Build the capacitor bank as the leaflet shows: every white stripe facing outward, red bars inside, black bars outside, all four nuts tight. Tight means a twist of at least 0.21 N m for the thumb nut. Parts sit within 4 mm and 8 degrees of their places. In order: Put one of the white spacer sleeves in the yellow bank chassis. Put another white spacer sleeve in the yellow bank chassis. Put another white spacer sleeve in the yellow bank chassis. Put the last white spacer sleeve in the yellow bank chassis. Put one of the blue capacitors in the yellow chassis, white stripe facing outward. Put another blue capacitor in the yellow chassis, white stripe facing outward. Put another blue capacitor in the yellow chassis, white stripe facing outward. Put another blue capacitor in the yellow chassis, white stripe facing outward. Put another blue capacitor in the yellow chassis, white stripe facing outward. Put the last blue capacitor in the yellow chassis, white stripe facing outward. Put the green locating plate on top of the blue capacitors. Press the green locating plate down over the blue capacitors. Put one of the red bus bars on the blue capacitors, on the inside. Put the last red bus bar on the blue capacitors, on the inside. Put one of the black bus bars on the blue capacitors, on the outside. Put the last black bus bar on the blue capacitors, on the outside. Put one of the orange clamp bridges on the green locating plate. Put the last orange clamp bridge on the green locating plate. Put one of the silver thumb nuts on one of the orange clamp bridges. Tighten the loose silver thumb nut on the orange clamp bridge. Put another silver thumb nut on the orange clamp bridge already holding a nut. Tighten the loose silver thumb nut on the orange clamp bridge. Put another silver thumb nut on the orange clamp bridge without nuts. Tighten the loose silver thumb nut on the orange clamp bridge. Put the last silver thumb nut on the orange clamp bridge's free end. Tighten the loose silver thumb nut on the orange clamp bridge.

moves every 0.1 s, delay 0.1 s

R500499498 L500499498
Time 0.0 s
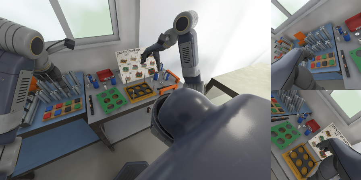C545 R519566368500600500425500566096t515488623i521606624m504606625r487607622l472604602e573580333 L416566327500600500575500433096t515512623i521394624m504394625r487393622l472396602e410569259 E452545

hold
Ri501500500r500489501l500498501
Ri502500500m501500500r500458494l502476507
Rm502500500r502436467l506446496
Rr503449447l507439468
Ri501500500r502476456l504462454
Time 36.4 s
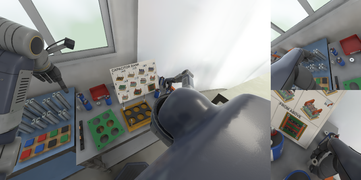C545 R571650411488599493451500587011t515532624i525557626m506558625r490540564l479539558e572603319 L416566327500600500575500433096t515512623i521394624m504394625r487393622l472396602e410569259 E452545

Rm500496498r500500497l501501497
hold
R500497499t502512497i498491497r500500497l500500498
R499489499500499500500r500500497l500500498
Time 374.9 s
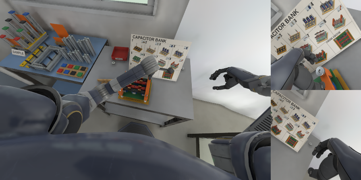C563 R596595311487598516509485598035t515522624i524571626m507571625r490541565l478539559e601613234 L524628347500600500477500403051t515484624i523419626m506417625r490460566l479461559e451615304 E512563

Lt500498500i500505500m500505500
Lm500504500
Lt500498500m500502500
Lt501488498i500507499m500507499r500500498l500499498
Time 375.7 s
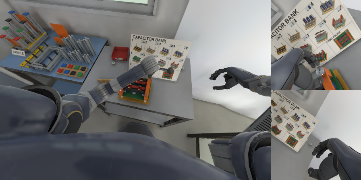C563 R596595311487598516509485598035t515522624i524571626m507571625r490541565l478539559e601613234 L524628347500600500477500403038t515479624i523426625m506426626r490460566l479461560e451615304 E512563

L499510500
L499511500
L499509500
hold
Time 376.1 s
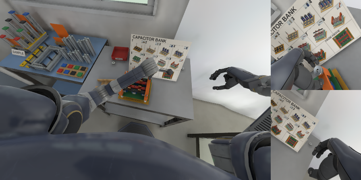C563 R596595311487598516509485598035t515522624i524571626m507571625r490541565l478539559e601613234 L525632347500600500476500403040t515480624i523426625m506425625r490460566l479461560e451617302 E512563

hold
hold
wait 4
L499498501
L500497502
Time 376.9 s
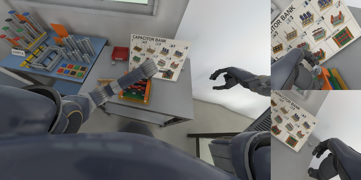C563 R596595311487598516509485598035t515522624i524571626m507571625r490541565l478539559e601613234 L525633348500600500477500403040t515480624i523426625m506425625r490460566l479461560e451617302 E512563

hold
L499500500
hold
hold
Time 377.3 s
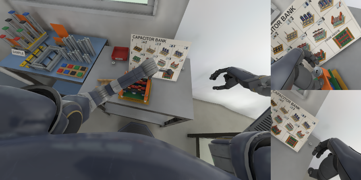C563 R596595311487598516509485598035t515522624i524571626m507571625r490541565l478539559e601613234 L525633348500600500477500403040t515480624i523426625m506425625r490460566l479461560e451616302 E512563

hold
Lt500495500i500505500m500505500
hold
Li500505500m500505500
Lt500497500i500505500m500505500
Lt500497500i500505500m500505500
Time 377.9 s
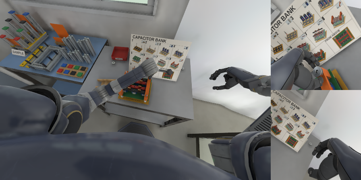C563 R596595311487598516509485598035t515522624i524571626m507571625r490541565l478539559e601613234 L525633348500600500477500403030t515476624i523431625m506431625r490460566l479461560e451616302 E512563

Li500505500m500505500
Lt500497500i500506500m500505500
Lt500495499i500503499m500503499l500500499
Lt501482495i499509497m500508496r500500497l500500498
Lt503469488i498514494m499514493l501500497
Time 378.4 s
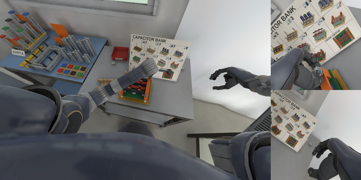C563 R596595311487598516509485598035t515522624i524571626m507571625r490541565l478539559e601613234 L525633348500600500477500403023t515473624i524436625m506435625r490460565l478461559e451616302 E512563

Lt504467487i497516494m499515493r500500497
Lt504467487i497517494m499516493r500500497l501499497
Lr500500497
Lr500500497l501499498
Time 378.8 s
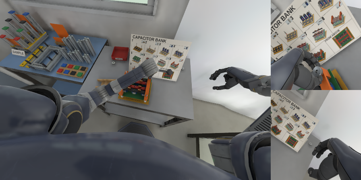C563 R596595311486598516509485598035t515522624i524571626m507571625r490541565l478539559e601613234 L525633348500600500476500403020t515472624i523436625m505436625r490460562l479461556e451616302 E512563

Lr500500497l500500498
L498499499500502500500e497498503
L498499499500507500500r500499497l500500498
L498499499500511500500
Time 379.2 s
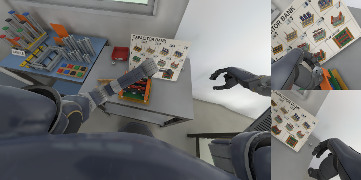C563 R596595311486598516509485598035t515522624i524571626m507571625r490541565l478539559e601613234 L525633348500600500474500403020t516471624i524436625m505436625r490460559l479460554e449616303 E512563

L499498499500512499500
L499499499500512499500t501468486i497518493r499499499l500499499
L499499499500512500500
L499499499500512500500
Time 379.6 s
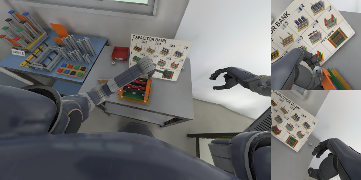C563 R596595311487598516509485598035t515522624i524571626m507571625r490541565l478539559e602613234 L525633348500600500455500411020t519471624i523435625m505437624r490459557l478459552e447616302 E512563

L499499499500512500500t498469487i498519493m501514494r500499499l500499499
L499499499500512500500
L500499499500512500500
L500499498500510499500t496468487r500499500
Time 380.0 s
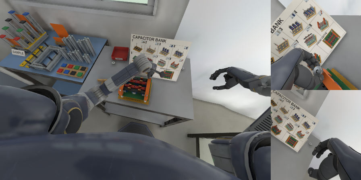C563 R596595311487598516509485598035t515522624i524571626m507571625r490541565l478539559e602613234 L525633348499600500442499418020t519471624i522435625m506437625r490458556l478458551e444616302 E512563

hold
hold
hold
L500499499500505500500t495468486i499519493
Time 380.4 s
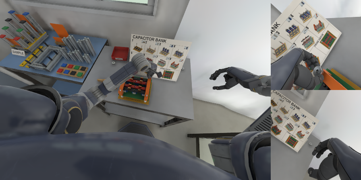C563 R596595311487598516509485598035t515522624i524571626m507571625r490541565l478539559e602613234 L525633348500600500437500422020t519471624i522435625m506437625r490457556l478458551e443616301 E512563

L500499499500510500500
L499499499500511500500
L499499499500511500500e494496504
L500499499500507500500
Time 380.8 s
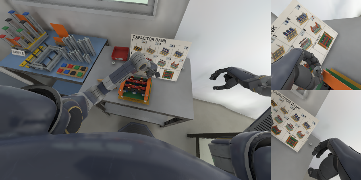C563 R596595311487598516509485598035t515522624i524571626m507571625r490541565l478539559e602613234 L525633348500600500428500431020t518471624i525436625m506436625r490457556l478458551e441615302 E512563

hold
hold
L499499498500506500500
L499499498500510500500
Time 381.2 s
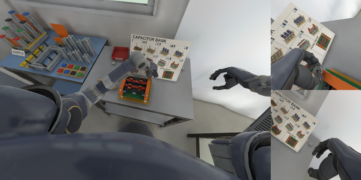C563 R596595311487598516509485598035t515522624i524571626m507571625r490541565l478539559e602613234 L525633348500600500425500434020t518471624i525436625m506436625r490457556l478458551e441615303 E512563

L500499498500508500500t495468486i497518494
hold
hold
hold
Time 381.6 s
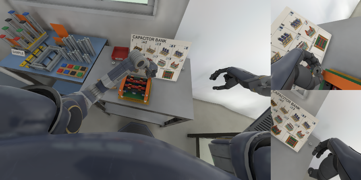C563 R596595311487598516509485598035t515522624i524571626m507571625r490541565l478539559e602613234 L525633348500600500420500440020t517471624i525436625m506436625r490457556l478458551e440615303 E512563

hold
Rt500497501i500505501m499496498
Rt499487502i497516502m498483487
Rt500475500i495527500m499474469
Rt500471498i493526498m500477460
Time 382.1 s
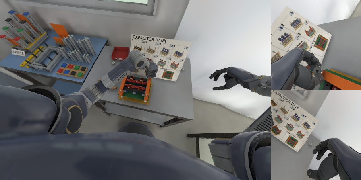C563 R596595311487598516509485598046t515510626i521587628m505554611r490541565l478539559e602613234 L525633348500600500420500440020t517471624i525436625m506436625r490457556l478458551e440615303 E512563

Rt501478497i494518496m501490468
Rm501498480 Lt494468486
hold
Rm500500495
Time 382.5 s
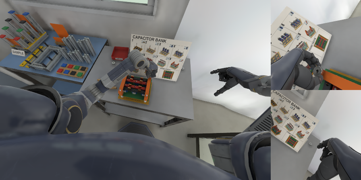C563 R596595311487598516509485598071t515488623i515605624m506544576r490541565l478539559e602613234 L525633348500600500420500440020t516471624i525436625m506436625r490457556l478458551e440615303 E512563

Rm500500498 L499499499
hold
hold
R501506507t500507502i500486502 Lt496482494i497510497m500508497
R502513517499499499500t500512502i500482502 Lt500498500i500501500m500501500
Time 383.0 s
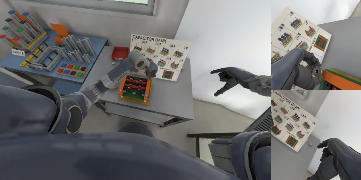C563 R596597313486598516509486599065t516491624i515598625m506544574r490541565l478539559e601613235 L525633348500600500420500440021t516472624i525436625m506436625r490457556l478458551e440615303 E512563

R503520527498499498500i500484501 Lt500501500i500499500m500499500
R504525534498499498500t500511500i500488500 L499498499t500502500i501498500m500498500
R503527538498499498500t500509499i500489500 L499488499t499503500i500497500m500496500
R503528539498498497500t500508499i500495500 L496476499500500499500t499506500i500493500m500493500r500501502l500501501
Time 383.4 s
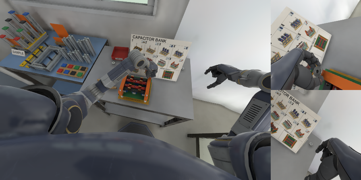C563 R598606326488599512507489599044t516504625i515582625m506544574r490541565l478539559e600614240 L525631348500600500419500441026t517475624i526433626m506433626r490457556l478458551e440614304 E512563

R504528539498498497500t500510500i500495500e503497516 L481473498500496498500t499507500i499492500m500492500l500502504
R505529539499499498500t499501500e504495516 L465477496500492498500t499505500r500502506l501503504
R505529539499499497500t500506500i501490499m500500498r500500499l501500499 L456481496499491497500i499497500m500498500r500501504l501501505
R504529540499499497500t500503500i500499500m500500499r500500501l501500500 L453483497499490497500e479507483
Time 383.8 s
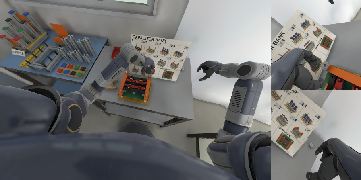C563 R600619343491599508504492600035t515510625i515576625m506544574r490541565l479539559e601612248 L513620347503600500425502434040t516481624i525426626m506425626r490459561l479461555e435615301 E512563

R504529541499499497500t500504500m500500501 L451484497500490497500t499500500i499500500r500500502l500500503e479507481
R504529542499498497500t500501500i500503500m500500501l500500501 L449484496500490497500r500500502
R504530541499498498500t500503500i500502500 L449484496500490497500r500500502l500500502
R504529541499499498500 L449483496500490497500r500500502
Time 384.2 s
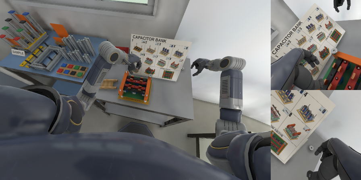C563 R602633361494600504501496600031t515514625i516577625m506544574r490541566l479539560e602608260 L492613346509600501436507423040t515481624i524426626m506426626r490459563l478461558e427619291 E512563

R504529541499499497500 L449483496500490497500r500500502
R504529540499499497500 L450483496500490497500
R503528539499499497500 L450483497500490497500r500501501
R503526537499499497500 L449483498500490498500e484496492
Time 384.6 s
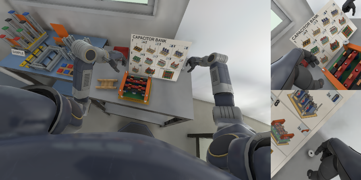C563 R604646379498600501499499600029t515516625i515578625m506544574r490541566l479539560e599601275 L471606344513599504449510415040t515481624i524426626m506426626r490459565l478461559e423620284 E512563

R503522531499499498500 L450483497500490498500e483495493
R502516523500499498500 L451483496500490497500e485495494
R501507512 L454484495501490497500e487496494
L457485495501491498500e483494492
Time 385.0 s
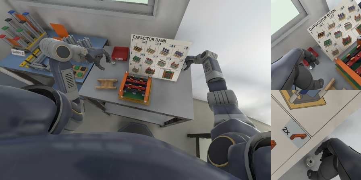C564 R605654389500600499497501600029t515516625i515578625m506544574r490541566l479539560e593594287 L450599343517598507463513408040t515481624i524426626m506426626r490460566l478461559e417619280 E512563

R501499499 L465488495501493498500e479492490
R500499499 L474491496501495498500e481492490
L486496498500497499500e489495495
Le496497499
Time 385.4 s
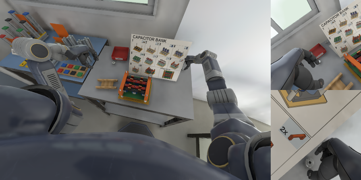C563 R605653390500600500497500600029t515516625i515578625m506544574r490541566l479539560e593594288 L438595342519598510471515405040t515481624i524426626m506426626r490460566l478461559e410616277 E512563

hold
hold
hold
hold
R500499497
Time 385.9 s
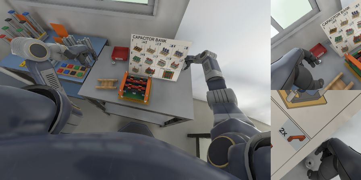C564 R605654390500600500497500600029t515516625i515578625m506544574r490541566l479539560e593594287 L438595342519598510471515405040t515481624i524426626m506426626r490460566l478461559e409616276 E512563

R500499497 L501500499
hold
hold
hold
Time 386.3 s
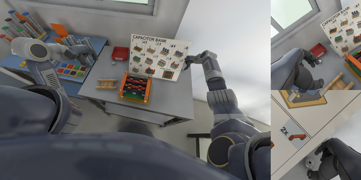C564 R605653389500600500497500600029t515516625i515578625m506544574r490541566l479539560e593595287 L439595342519598510471515405040t515481624i524426626m506426626r490460566l478461559e410616276 E512563

R500507499
R500515499
R500517499
R500514499
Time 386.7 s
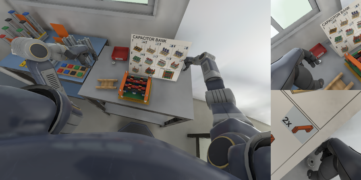C564 R605659389500600500497500600029t515516625i515578625m506544574r490541566l479539560e591595288 L439595342519598510471515405040t515481624i524426626m506426626r490460566l478461559e410616276 E512563

R500507499
hold
L500499498
hold
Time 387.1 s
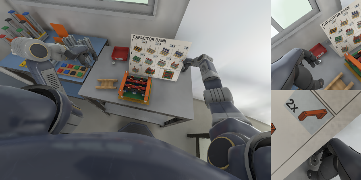C564 R605661389500600500497500600029t515516625i515578625m506544574r490541566l479539560e590595289 L439595342519598510471515405040t515481624i524426626m506426626r490460566l478461559e410616276 E512563

Rt500504500i500496500
Rt500505500i500495500
hold
Rt499504500i499495500
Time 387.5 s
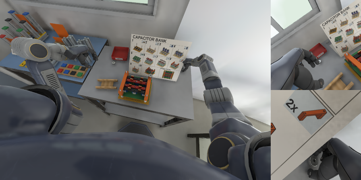C564 R605661389500600500497500600023t515520625i516573625m506544574r490541566l479539560e590595289 L439595342519598510471515405040t515481624i524426626m506426626r490460566l478461559e410616276 E512563

Rt499504500i499495500
Rt500504500i500495500
Rt500505500i500495500
Rt500505500i500494500
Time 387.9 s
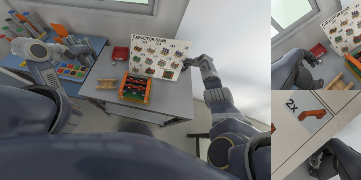C564 R605661389500600500497500600016t515525625i515569626m506544574r490541566l479539560e590595289 L439595342519598510471515405040t515481624i524426626m506426626r490460566l478461559e410616276 E512563

Rt500505500i500494500
Rt500503499i500497499
Rt501508498i501492498m500500498r500500498l500500498
Rt501513496i502487496m500500497r500500497l501500497
Rt501515496i502485496m500500497
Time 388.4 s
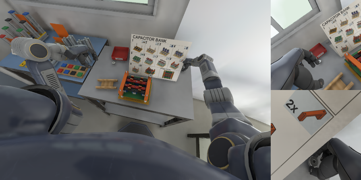C564 R605661389500600500497500600013t515527624i515567626m506544573r490541565l479539559e590595289 L439595342519598510471515405040t515481624i524426626m506426626r490460566l478461559e410616276 E512563

Rt501515496i502484496m500500497r500500497l501501497
Rm500500497r500500497
Rm500500497l500500498
Rm500500497r500500497l500500498
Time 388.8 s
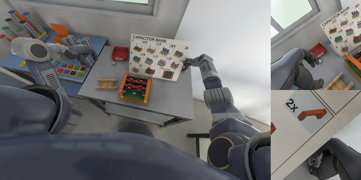C564 R605661389500600500497500600013t515527624i515566626m506544569r490541562l479540555e590595289 L439595342519598510471515405040t515481624i524426626m506426626r490460566l478461559e410616276 E512563

hold
Rm500500497r500501497l500501498
R500498498
R500490498m500500497r500501498l500501498
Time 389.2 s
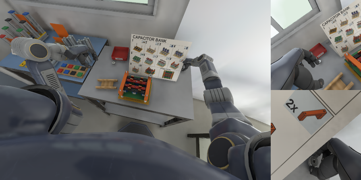C564 R605661389500600500497500600013t515527624i515566626m506544566r490541558l479540553e591595289 L439595342519598510471515405040t515481624i524426626m506426626r490460566l478461559e410616276 E512563

R500480497500499500500
R499474488500493498500m500501498r500501498
R498473477499488495500e520506476
R498474469499486493500
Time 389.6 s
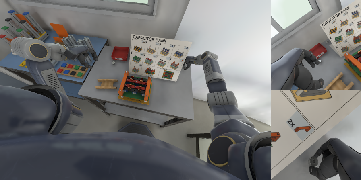C564 R605651385504600500488501599013t515527624i515566626m506545563r490542556l478541552e597597282 L439595342519598510471515405040t515481624i524426626m506426626r490460566l478461559e410616276 E512563

R497476466500484493500
R495477466500483493500
R490478467500483494500
R482480466500482495500
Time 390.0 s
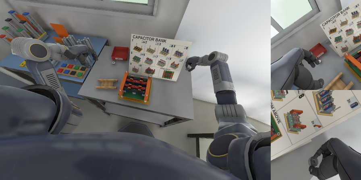C563 R603641371515599503465503594013t515527624i515566626m506545563r490542556l478541551e603602270 L439595342519598510471515405040t515481624i524426626m506426626r490460566l478461559e409616277 E512563

R473482464501482497500
R465486465500483499500e501511477
R460489467499484500500e499509482
R457491469499484501500e497508487
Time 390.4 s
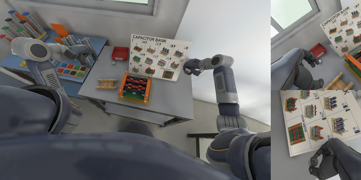C563 R590635356517598508443503582013t515527624i515566626m506545563r490542556l478541551e603607259 L439595342519598510471515405040t515481624i524426626m506426626r490460566l478461559e409616277 E512563

R456492471498483503500
R457492472498483503500
R458492472498484503500
R458492472497484503500
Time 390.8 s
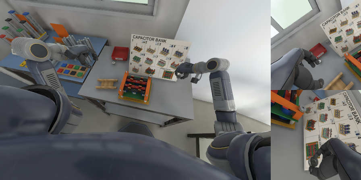C563 R571632344512599510425502566013t515527624i515566626m506545563r490542556l478541551e601611255 L439595342519598510471515405040t515481624i524426626m506426626r490460566l478461559e410616277 E512563

R457493473497483503500
R457493473497483503500
R456493472497484503500e498500505
R456492472497484502500
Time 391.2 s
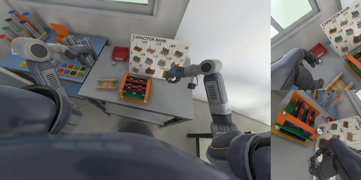C563 R552629332506600508411502545013t515527624i515566626m506545563r490542556l478541551e599612256 L439595342519598510471515405040t515481624i524426626m506426626r490460566l478461559e410616277 E512563

R457492472497484502500
R456493472497484502500
R456494471496484502500
R457494472496485502500
